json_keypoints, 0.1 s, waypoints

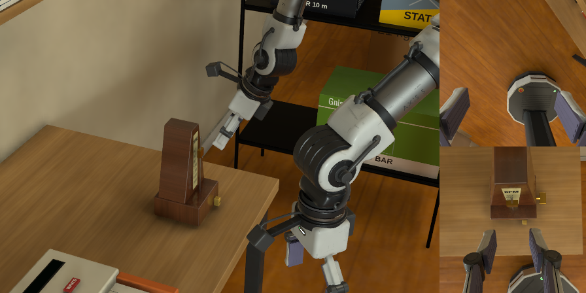R 574 -292 974, 32 -30 -90, -70 -72 0, 40. L 680 248 1049, 0 0 -100, 0 -100 0, 96. Camera 1130 904 1766, -35 -77 -53, -92 40 2
{"right": {"points": [535.6, -255.2, 1082.0, 594.4, -270.1, 974.2, 552.6, -313.3, 974.1]}, "left": {"points": [680.2, 248.0, 1168.6, 680.0, 189.9, 1048.6, 680.0, 305.9, 1048.5]}}

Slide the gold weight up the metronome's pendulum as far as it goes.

{"right": {"points": [536.7, -257.8, 1080.0, 595.4, -272.9, 972.1, 553.6, -316.0, 972.1]}, "left": {"points": [680.5, 247.9, 1168.3, 680.4, 189.8, 1048.3, 680.5, 305.8, 1048.3]}}
